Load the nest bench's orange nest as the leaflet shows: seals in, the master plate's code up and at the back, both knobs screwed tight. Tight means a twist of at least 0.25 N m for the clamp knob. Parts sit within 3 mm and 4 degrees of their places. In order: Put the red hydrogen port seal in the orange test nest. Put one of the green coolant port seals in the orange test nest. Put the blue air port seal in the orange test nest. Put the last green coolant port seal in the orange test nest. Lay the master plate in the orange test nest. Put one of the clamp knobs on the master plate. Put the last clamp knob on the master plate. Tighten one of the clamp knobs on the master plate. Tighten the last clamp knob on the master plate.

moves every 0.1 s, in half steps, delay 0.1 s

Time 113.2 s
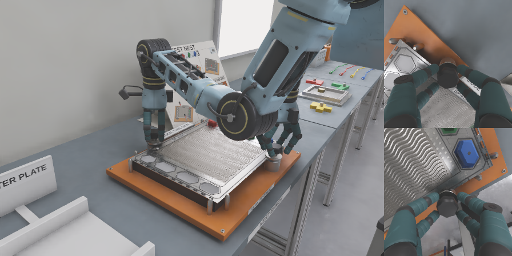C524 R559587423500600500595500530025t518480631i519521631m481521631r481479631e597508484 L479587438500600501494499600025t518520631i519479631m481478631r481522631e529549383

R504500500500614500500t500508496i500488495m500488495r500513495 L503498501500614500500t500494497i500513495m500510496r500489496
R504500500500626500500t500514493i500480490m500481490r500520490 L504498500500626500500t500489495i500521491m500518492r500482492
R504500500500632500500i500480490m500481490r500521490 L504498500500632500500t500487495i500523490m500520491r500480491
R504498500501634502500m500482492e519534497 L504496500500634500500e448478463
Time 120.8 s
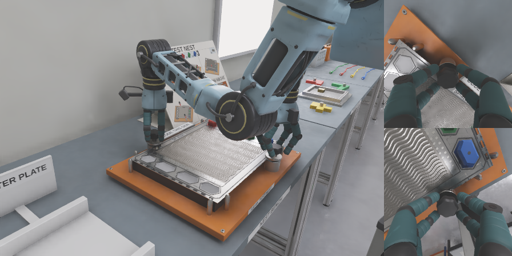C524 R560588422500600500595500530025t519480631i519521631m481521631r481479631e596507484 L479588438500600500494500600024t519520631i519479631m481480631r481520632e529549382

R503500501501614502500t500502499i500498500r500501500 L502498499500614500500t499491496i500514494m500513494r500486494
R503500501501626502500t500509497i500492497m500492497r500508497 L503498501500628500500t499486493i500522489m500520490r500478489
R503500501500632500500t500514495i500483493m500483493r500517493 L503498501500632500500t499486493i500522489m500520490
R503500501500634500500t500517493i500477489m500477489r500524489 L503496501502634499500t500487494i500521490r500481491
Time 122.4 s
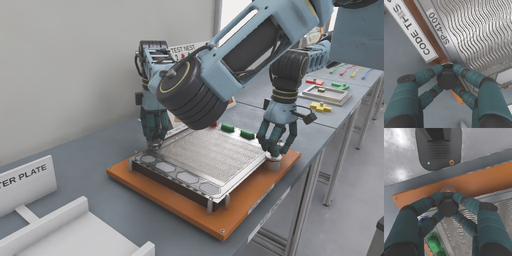C524 R559588423500600500414500448015t519485630i519515630m481515630r481485630e612533478 L478588438499600500529500404015t519515629i519484630m481486630r481514630e503534365

R504498500501634502500 L505496502500634500500
R506498499501632502500 L505496502500634500500
R504498500501632502500 L505496502500634500500
R504498500501634502500e528536455 L506496499500634500500
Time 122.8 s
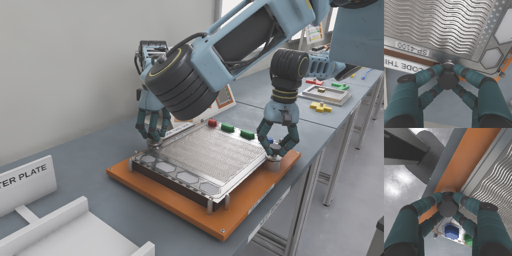C524 R559588423500600500403500523015t519485630i519515630m481515630r481485630e617540472 L478588438500600500454500411015t519515629i519484630m481486630r481514630e499529364

R504498500501634502500 L506496499500634500500
R504498500501634502500 L506496499500634500500
R504498500501634502500 L504496500500634500500
R504498498501634502500e526526440 L504496500500632500500
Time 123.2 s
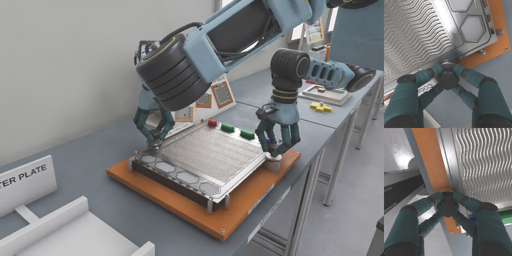C524 R559588423500600500446500584015t519485630i519515630m481515630r481485630e623546464 L478589438500600501405500469015t519515629i519484630m481486630r481514630e496525363

R504498498501634502500 L504496500501632502500
R504498500500634500500 L504496500499634503500
R504498500500626500500 L504496500501628502500
R504498500502590499500e512510455 L504496500500592500500
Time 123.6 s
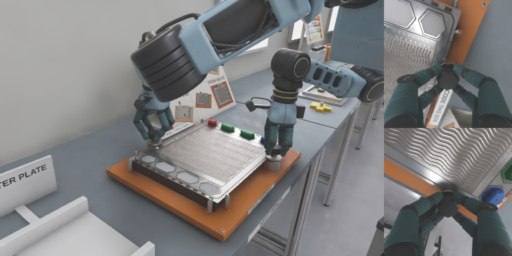C524 R559588422500600500520500598015t519485630i519515630m481515630r481485630e628551454 L478589438500600501410500543015t519515629i519484630m481486630r481514630e494522363

R504498500503548501500
hold
Lt499490497i500517493m500515494r500485494
R504498500500500500500 Lt499492498i500514495m500512496r500489496
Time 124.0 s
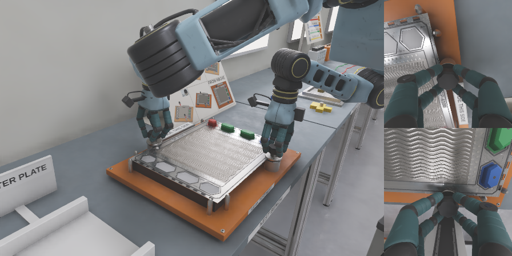C524 R559588422500600500557500582014t519485630i519515630m481515630r481485630e630552448 L478589438501600500434500575015t519515629i519484630m481486630r481514630e493521364

Lt499491497i500516493m500514494r500486494
Lt499492497i500514494m500512495r500488495
hold
L504494500
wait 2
R504500500500494500500t499510497i501483493m501484493r501516493 L504496500501498502500t500494498i500511496m500509497r500491497
R504500500500490500500t500503499i500494498m500494498r500506498 L504496500501492502500t500498499i500504499m500503499r500497499
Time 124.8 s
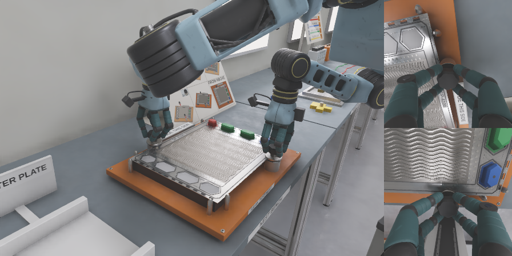C524 R559588422500600500557500582015t519485630i519515630m481515630r481485630e630552448 L478588438500600500434500575016t519516630i519484630m481485630r481515630e493521364

R504500500500476500500t500499500i500501500m500501500r500499500 L504496500500478500500t500501500i500499500m500499500r500501500
R504500500500458500500t500497500i500503500m500503500r500497500 L504496500500460500500t500503500i500497500m500497500r500503500
R502500499500424500500t500495500i500505500m500505500r500496500 L504496500500426500500t500505500i500495500m500495500r500505500
R503500501500394500500t499487500i500513500m500514500r500487500e476484556 L504498500500396500500t499512500i500488500m500486500r500514500
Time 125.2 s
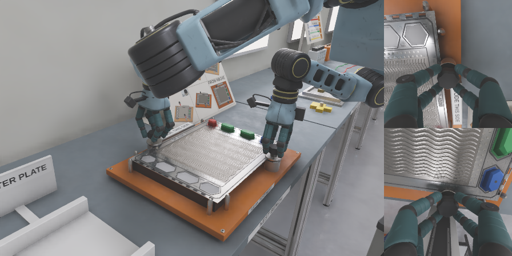C524 R559588422500600500544500590020t520482631i519518631m481517631r481482631e629552449 L478588438500600501423500564022t519519630i519481631m481483630r481517630e493521363

R502500499500374500500t499486500i500513500m500515500r500486500 L504498498499374498500t499513500i500487500r500514500
R502500499500366500500t499492500i500508500m500509500r500491500 L502500499499366498500t499507500i500492500m500491500r500509500
R502500499499364498500t500499500r500497500 L502500499500364500500i500498500
R503498501499362498500e467466564 L502500499500364500500t500499501m500499501
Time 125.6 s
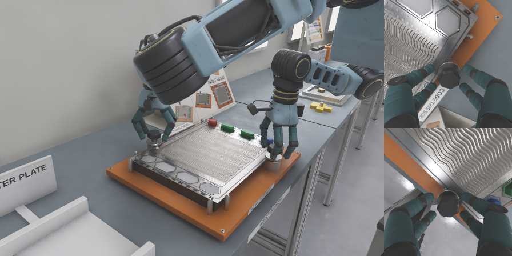C524 R559588422500600501475499597045t519469631i519530631m481530631r481470631e625549458 L479588438500600501400500500045t518531630i519470631m481471630r481530631e495523363

R503498501497362499500 L504498498500364500500
R503498501497362499500 L503498501500364500500
R503498501497364499500 L503498501499364498500r500500501
R502498499499364498500 L503498501500364500500
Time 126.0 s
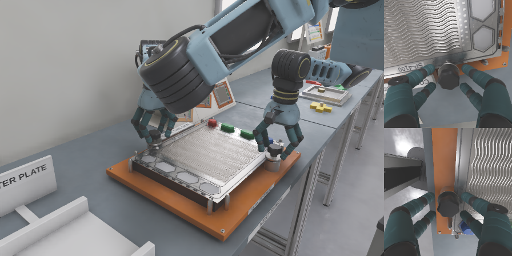C524 R559588422500600501414499550043t519471631i519530631m481530631r481470631e620543468 L478588438500600501430500429043t518530631i519470631m481470631r481530631e497527363

R502498499499364498500e464454543 L504498498500364500500
R502498499500364500500 L504498498500364500500
R503498501499364498500 L504500498500364500500
R503498501499364498500 L503500501500364500500
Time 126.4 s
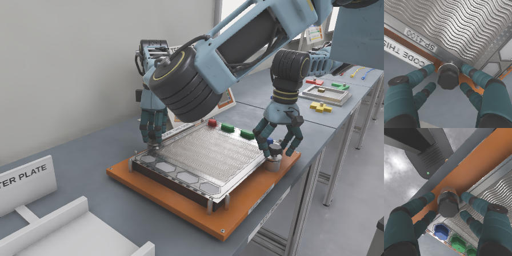C524 R559588422500600501403500474043t519471631i519530631m481530631r481470631e614536475 L479588438500600501501501400043t518530631i519470631m481470631r481530631e500531364

R503500501499364498500 L503498501500362500500
R502500499500364500500 L502498499500362500500
R502498499500364500500 L504498498500364500500
R502498499500364500500 L504500498500364500500
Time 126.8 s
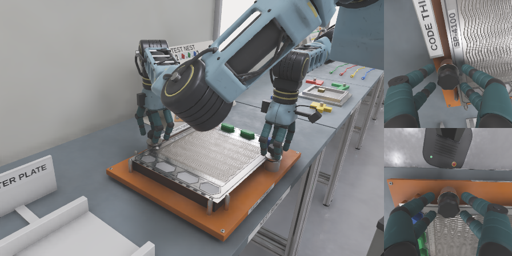C524 R559588423500600501450500413043t519471631i519530631m481530631r481470631e609529480 L478588438500600501572500430043t518530631i519470631m481470631r481530631e505536366

R503498501499364498500 L504498500500364500500
R504500500499364498500 L504498500500364500500
R503498501499364498500 L503498501500364500500
R502498499500364500500 L504500500498364501500
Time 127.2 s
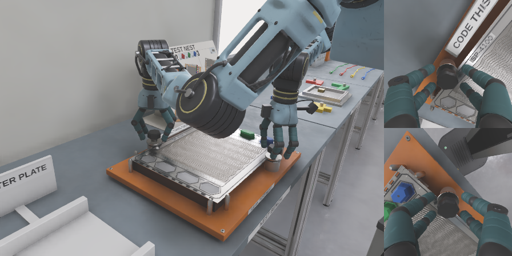C524 R559588422500600500526500403043t519471631i519530631m481530631r481470631e605522483 L479588438501600501600499501043t518530631i519471631m481470631r481530631e511541369

R502498499500364500500 L504500498498364501500
R504500500500364500500e472452504 L504498498498364501500
R503498501500364500500 L502498499498364501500
R503498501500364500500 L503498501498364501500
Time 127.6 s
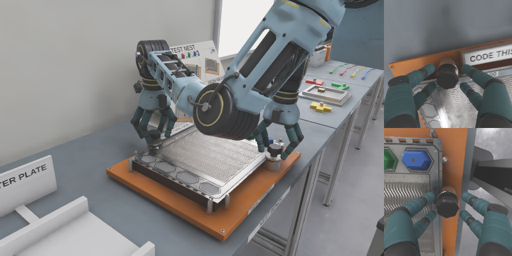C524 R560588422500600500587500450043t519471631i519530631m481530631r481470631e600514484 L478588438501600501569499572043t518530631i519471631m481470631r481530631e518545373

R503498501500362500500 L503498501498364501500
R504500500500370500500 L504498500498370501500
R503500501500406500500 L504498500499408503500
L504498500499450503500
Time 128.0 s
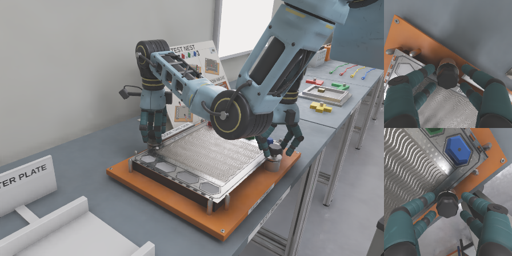C524 R560588423500600500597500525043t519471631i519530631m481530631r481470631e597507484 L478588438501600501500499600043t518530631i519471631m481470631r481530631e527548380

R502498499
hold
L503498501500500500500
hold
R503498501500502500500t500511500i500489500m500489500r500512500 L503498501500504500500t500488500i500511501m500512500r500487500
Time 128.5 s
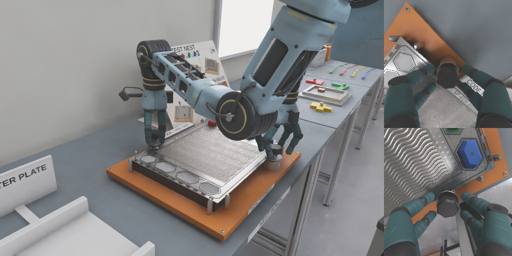C524 R559588422500600500593500538043t519471631i519530631m481530631r481470631e596506484 L479588438500600500486500599043t518530631i519471631m481470631r481530631e529549382

R503498501500508500500 L502498499500510500500
R502498499500526500500t500512500i500488500m500489500r500512500 L502498499500526500500t500487499i500512500m500513499r500487499
R504498498501550502500t500501500i500498500m500498500r500503500 L502498499500550500500t500497499i500504499m500505499r500495499e476496481
R504498498501578502500t500506498i500491497m500491497r500510497 L504498500500578500500t500493497i500511496m500511496r500489496
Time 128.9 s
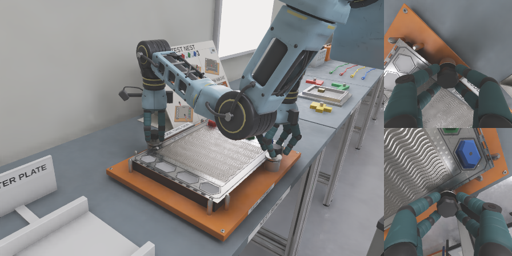C524 R559588423500600500594500533023t519481631i519520631m481520631r481480631e596506484 L478588438500600500491500600022t518519631i519480632m481481631r481519631e529549382

R504500500500604500500t500511495i500484493m500483493r500517492 L504498500500604500500t500488496i500518493m500517493r500483493
R504500500500622500500t500515494i500479491m500478491r500522490 L504496500500620500500t500487495i500520492m500518492r500481492
R504498500500630500500m500482492 L503496501501630502500t500487495i500522490m500519491r500481491
R504498500500632500500r500519491 L503496501503632501500i500523490m500520491r500481491
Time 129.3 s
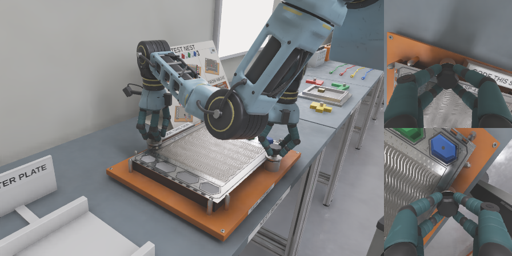C524 R559588422500600500598500481016t519484630i519516629m481515629r481485630e598510484 L478588438500600500542500591017t519515630i519482631m481485630r481514630e523548377

R504498500500634500500 L503496501502634499500
R504498500500634500500 L503496501500634500500e450470471
R504498500501634502500t499512495 L503496501500634500500
R505498502501634502500 L504496503500634500500
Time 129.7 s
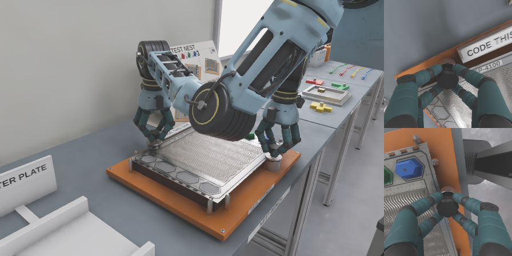C524 R559588422500600500558500418015t519484630i519515629m481515629r481485630e602517484 L478588437500600500593500536016t519515630i519483631m481485630r481513630e516544371

R505498502501634502500 L504496503502634499500
R505498502500634500500 L504496503502634499500
R504498500498634501500 L504496503502634499500
R504498500498634501500e525540484 L506496503500632500500
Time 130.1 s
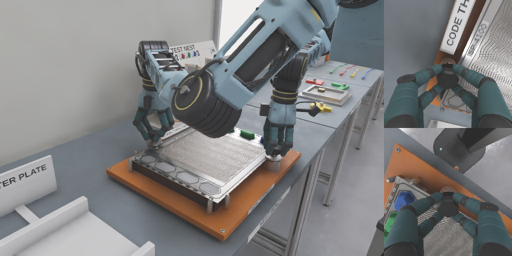C524 R559588422500600501484501401015t519485629i519515629m481515629r481485630e606524482 L478589437500600500592500460016t519515630i519483630m481486630r481513630e509539367

R506498499501634502500 L506496503500632500500
R506498499500634500500 L506496503500634500500
R506498499500634500500 L506496503500634500500
R506498499500634500500 L508496502500634500500
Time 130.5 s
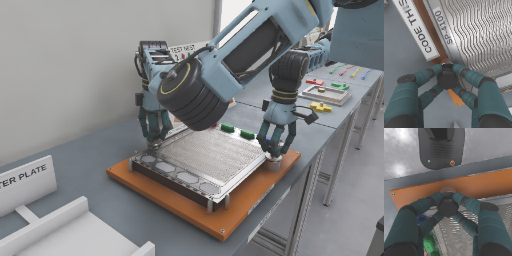C524 R559588422500600500420500440015t519485629i519515629m481515629r481485630e611531479 L478589437500600500539500408016t519515630i519483630m481486630r481513630e503534365

R506498499501634502500 L508496502500634500500
R506498499501634502500 L508496502500634500500
R506498499501632502500e529536461 L507496501500634500500
R504498500501632502500 L507496501500634500500
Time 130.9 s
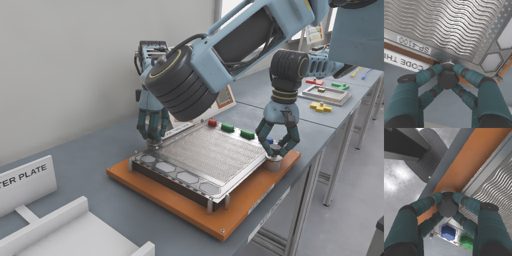C524 R559588423500600500401500513015t519485629i519515629m481515629r481485630e617539473 L478589438500600500463500407015t519515630i519483630m481486630r481514630e499530364

R504498500500634500500 L507496501500634500500
R504498500500634500500 L507496501500634500500
R504498500501634502500 L507496501500634500500
R504498498501634502500e526530444 L506496499500634500500
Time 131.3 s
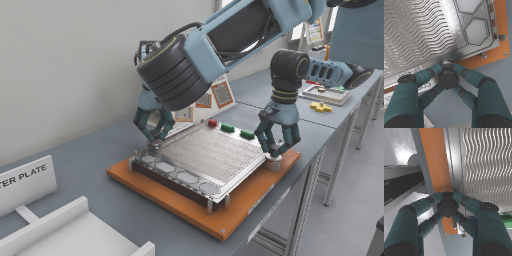C524 R559588423500600500431500572015t519485629i519515629m481515629r481485630e622545466 L478589438500600500413500451016t519515630i519483630m481486630r481514630e496525364

R504498498501634502500 L506496499500634500500
R504498498501634502500 L506496499500634500500
R504498498500634500500 L506496499500634500500t499487495i501521490m501518492r501481491
R504498500500610500500e518514445 L504496500501610502500
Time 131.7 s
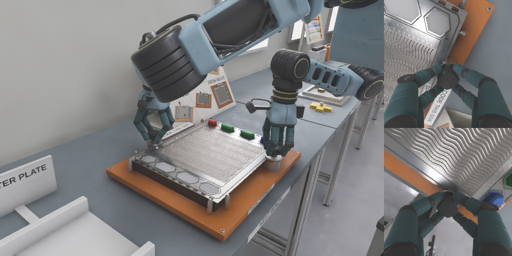C524 R559588423500600500510500599015t519485629i519515629m481515629r481485630e627550456 L478589438500600500406500534016t520515630i519483630m481486630r481514630e494522364

R504498500500570500500 L504496500503570501500
Li501521490m501517492r501481491
L504496500500510500500i501521490m501517492r501481491
Lt498489496i501518492m501514494r501484493
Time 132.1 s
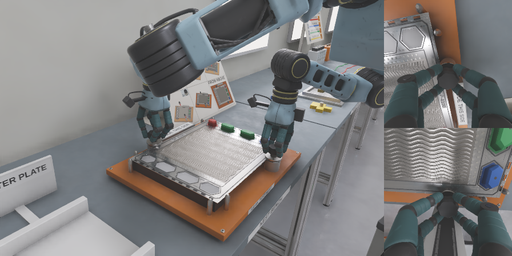C524 R559588422500600500556500583015t519485629i519515629m481515629r481485630e629552449 L478589438500600501433500575016t520515630i519483630m481486630r481514630e493520363

Lt498491496i501516493m501512495r501487494
Rt499509497i500486494m500487494r500514494 Lt499492497i501513495m501510496r501489495
R504500500500496500500t500503499i500495498m500495498r500505498 L504496500500496500500t500497499i500505499m500504499r500496499
R504500500500490500500t500499500i500501500m500501500r500499500 L504498500500490500500t501500500i500499500m500499500r500501500
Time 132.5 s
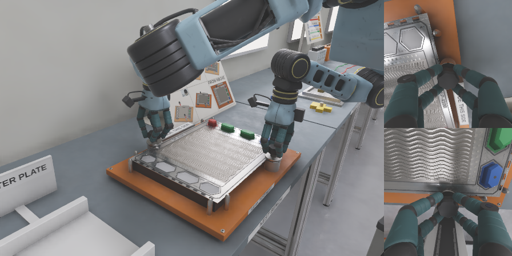C524 R559588422500600500557500582015t519485629i519515629m481515629r481485630e629552449 L478589438500600500434500575017t519516630i519483630m481486630r481514630e493520364

R504500500500476500500t500497500i500503500m500503500r500497500 L504498500500478500500t500503500i500497500m500497500r500503500
R504500498500460500500t500495500i500505500m500505500r500496500 L504498498500460500500t500504500i500495500m500495500r500505500
R502500499500426500500t499488501i500512501m500513501r500488501 L502498499500426500500t499512500i500487500m500486500r500514500
R502500499500396500500t499487501i500513501m500512501r500486500e475482555 L502498499500396500500t499513500i500487500r500516500
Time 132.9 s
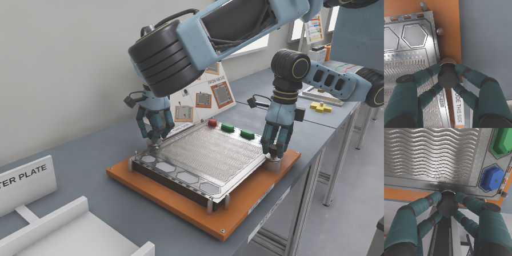C524 R559588423500600500547500588022t520481630i519519630m481518629r481481630e629551450 L479589438500600500426500568023t520520630i519480631m481483630r481517630e493521364

R501500502500374500500t499492501i500508501r500491501 L502498499500374500500t499509500i500493500r500510500
R503500501500366500500t500498501m500504501 L503498501500366500500t500502500m500496500r500503500
R503500501500364500500t500501500 L503498501500364500500i500501500
R502498499498364501500e467466561 L504500498500364500500r500499501
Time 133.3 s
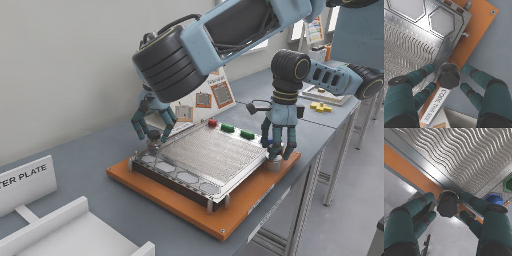C524 R559589422500600501484499599044t519470631i519529631m481529630r481470631e625548459 L478588438500600500400500509045t519531630i519470631m481471630r481530630e495523363

R502498499499364498500 L504498498500364500500
R503498501499364498500 L503498501500364500500
R503498501499364498500 L503498501500364500500
R503498501499364498500 L503498501500364500500
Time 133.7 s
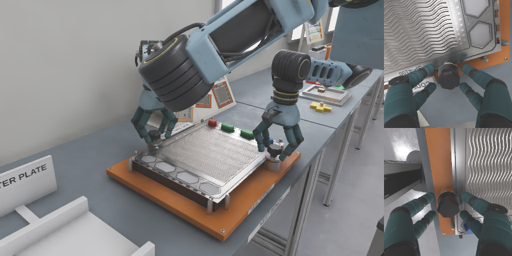C524 R559589422500600501419499559043t519471631i519529631m481530631r481470631e619543469 L479588438500600500423500436043t519530631i519470631m481471631r481529631e497527364

R503498501499364498500 L504500498500364500500
R504498498499364498500e465454540 L504498498500364500500
R504500498499364498500 L502500499500364500500
R503500501499364498500 L503498501500364500500
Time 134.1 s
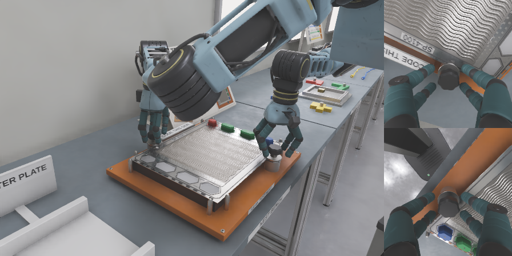C524 R559589422500600501401500484043t519471631i519529631m481530631r481470631e614536476 L479589438500600500491500400043t519530631i519470631m481471631r481529631e500531364

R503500501499364498500 L502498499500362500500
R503498501499364498500 L502498499500362500500
R502498499499364498500 L504498498500364500500
R502498499500364500500 L504498500500364500500
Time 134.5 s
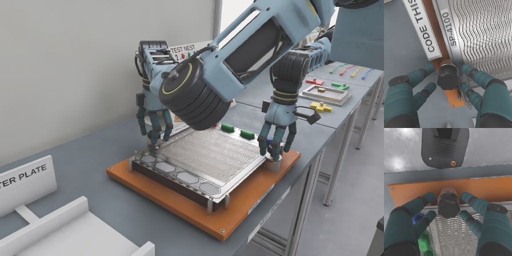C524 R559589423500600501442500419043t519471631i519529631m481530631r481470631e609528480 L478588438500600500564500424043t519530631i519470631m481471631r481529631e505536366

R502498499500364500500 L504498500500364500500
R504498500500364500500 L504500500498364501500
R504498500499364498500 L502500499498364501500
R503500501499364498500 L502498499498364501500
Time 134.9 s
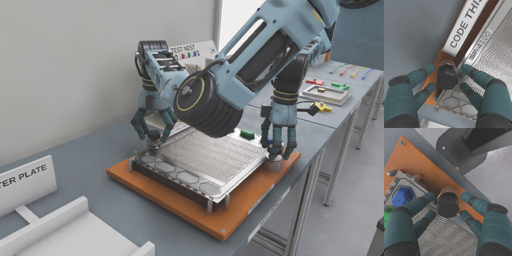C524 R559589422499600500516500401043t519471631i519529631m481530631r481470631e604521483 L479588438501600501600499492043t519530631i519470631m481471631r481529631e511541368

R503500501500364500500 L504498500500364500500
R502500499500364500500e472452504 L504498500498364501500
R504498498500364500500 L504498500498364501500
R502498499500364500500 L504498498498364501500
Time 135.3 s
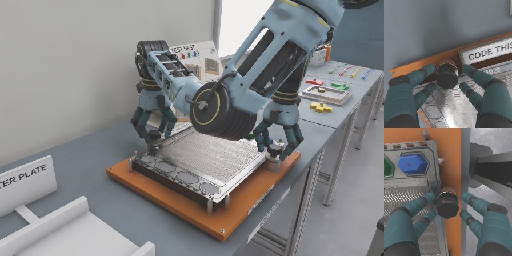C524 R560589422500600500581500442043t519471631i519529631m481530631r481470631e600514484 L478588438501600501576499565043t519530631i519470631m481471631r481529631e518545373

R502498499500362500500 L504500500498364501500
R503498501500370500500 L503500501498370501500
R503498501500406500500 L503498501498408501500
L503498501499450503500
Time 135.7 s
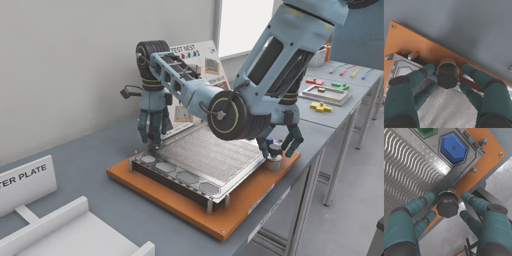C524 R559589422500600500599500517043t519471631i519529631m481530631r481470631e596507484 L479589438501600501508499600043t519530631i519470631m481471631r481529631e526549380

hold
hold
hold
hold
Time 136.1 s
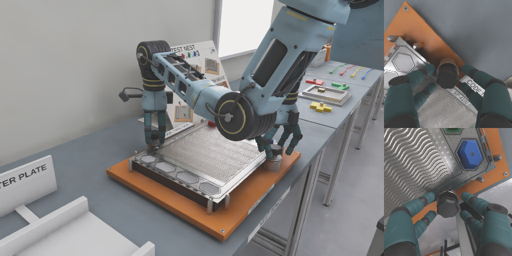C524 R559589423500600500593500538043t519471631i519529631m481530631r481470631e595505484 L479589438500600500486500599043t519530631i519470631m481471631r481529631e529549382

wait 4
R504498498500506500500t500511500i500489500m500488500r500512500 L502498499500506500500t500489501i500512500m500511501r500488500
R504498498500514500500 L502496499500514500500e487496493
R504498500500538500500t500512500i500488500m500488500r500513500 L502496499500538500500t500488500i500512500m500512500r500487499
R503498501500562500500t500502500i500497500m500497499r500504499 L502496499500562500500t500497499i500504499m500504499r500495499
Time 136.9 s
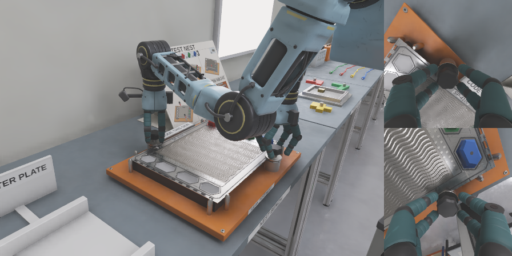C524 R559588422500600500594500535028t519479631i519523631m481522631r481477631e595506484 L478589438500600500489500599028t519522631i519478631m481477631r481522632e528549381

R503498501500590500500t500505498i500492497m500491497r500509497 L502498499500594500500t500493497i500511496m500510496r500489496
R503500501501610502500t500511495i500485493m500484493r500515493 L504498500500616500500t500489495i500519492m500518492r500481492
R504500500501622502500t500514494i500481491m500480491r500520491 L504498500500630500500t500486494i500523489m500521490r500477489
R504500500500628500500i500481492m500481491r500520491 L503498501500636500500i500522490m500520491e450476463
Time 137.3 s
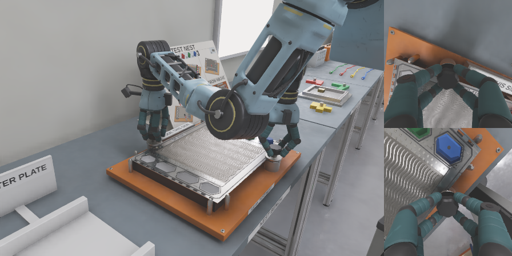C524 R559588422500600500600500491017t519483630i519516630m481516630r481484630e597509484 L478589438500600500534500594016t519516630i519483630m481484630r481515630e523548377

R504498500500628500500i500482492 L503496501502636499500t499489496
R503498501500628500500 L503496501502636499500
R503498501500628500500 L503496501502636499500
R505498502500630500500 L503496501500638500500
